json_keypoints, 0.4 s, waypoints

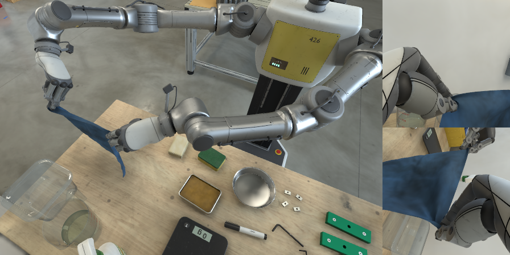R 740 -620 277, 68 -15 -72, 21 98 -1, 0, tips 17 43 135, 18 54 135, 7 48 68, -11 47 60. L 746 -387 275, 12 -81 -57, -91 13 -39, 0, tips 17 -44 135, 18 -57 136, 7 -49 67, -11 -47 60. Camera 948 -49 759, -54 -26 -80, -44 90 1
{"right": {"points": [658.3, -602.2, 363.1, 737.9, -629.8, 277.1, 742.1, -610.2, 277.0], "thumb": [17.1, 42.7, 135.4], "index": [18.2, 54.1, 135.2], "middle": [7.2, 48.3, 67.5], "ring": [-10.8, 46.7, 60.5]}, "left": {"points": [731.9, -289.0, 343.8, 737.3, -385.3, 271.6, 755.6, -387.9, 279.3], "thumb": [17.3, -43.9, 135.2], "index": [17.9, -57.0, 136.1], "middle": [7.0, -48.7, 67.5], "ring": [-10.7, -46.9, 60.3]}}

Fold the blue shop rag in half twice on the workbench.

{"right": {"points": [658.7, -602.1, 363.3, 737.9, -630.2, 277.1, 742.0, -610.5, 276.8], "thumb": [22.1, 79.8, 116.6], "index": [25.2, 20.3, 116.2], "middle": [7.2, 48.3, 67.9], "ring": [-10.8, 46.0, 60.8]}, "left": {"points": [730.5, -289.0, 344.5, 735.9, -385.2, 272.3, 754.2, -387.9, 280.0], "thumb": [22.3, -80.6, 117.2], "index": [25.5, -21.1, 117.2], "middle": [7.0, -47.9, 68.1]}}
